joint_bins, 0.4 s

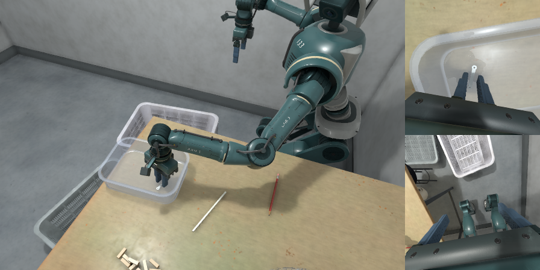R joints 101 11 -74 101 -75 105 -86, 352 21 227, 0 0 -100, 0 -100 0, 110. L joints 39 64 -21 67 56 -97 -120, 445 609 24, 2 13 -99, 95 -30 -2, 21. Torso joints 232. Camera 136 1029 804, 24 -64 -73, -93 -36 1

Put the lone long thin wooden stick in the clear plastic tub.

128 128 128 128 128 128 128 255 138 133 129 135 130 113 128 48 128
